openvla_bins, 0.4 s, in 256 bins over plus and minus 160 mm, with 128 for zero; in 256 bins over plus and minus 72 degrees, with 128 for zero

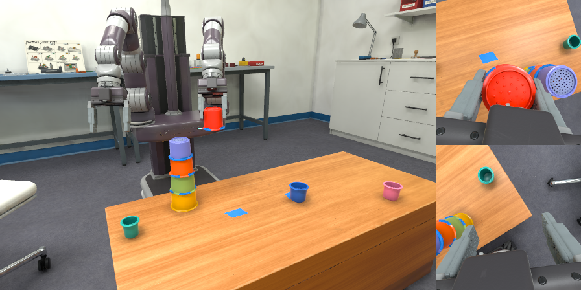R -330 -51 808, 4 100 -3, -100 4 -5, 90. L -15 -93 851, 2 98 -21, -100 3 2, 62. Base. Camera 486, -2 -95 -31

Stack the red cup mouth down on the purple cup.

128 128 128 128 128 128 244 67 139 121 129 142 133 145 128 128 128
